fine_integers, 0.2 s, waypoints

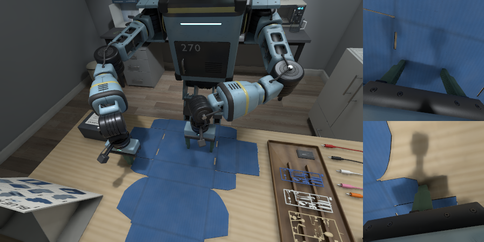R 619 -203 12, 0 -1 -100, -1 -100 1, 0. L 503 58 15, 0 0 -100, -1 -100 0, 84. Base. Camera 942 124 602, -69 -21 -70, -23 97 -7
61921,-20277,1208,31339,-105,26,0,50299,5809,1480,-31414,98,12,8387,0,0,0

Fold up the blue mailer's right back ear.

62067,-19939,1553,32057,-114,-19,0,50371,5838,292,-31417,88,56,8394,8,-3,4
